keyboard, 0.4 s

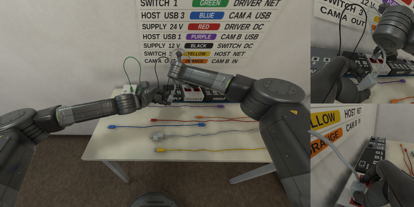R 214 359 546, 8 81 58, 100 -8 -3, 8, tips 18 31 124, 16 62 126, 6 45 63, -10 43 56, -22 42 50. L 64 353 379, 86 52 3, 1 4 -100, 19, tips 16 -30 124, 24 -64 125, 7 -63 125, -10 -43 56, -22 -42 51. Base. Head 0 35. Camera 466, 0 70 71, 100 0 0

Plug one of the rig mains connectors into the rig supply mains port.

R> d2 f12 x8 L> x14
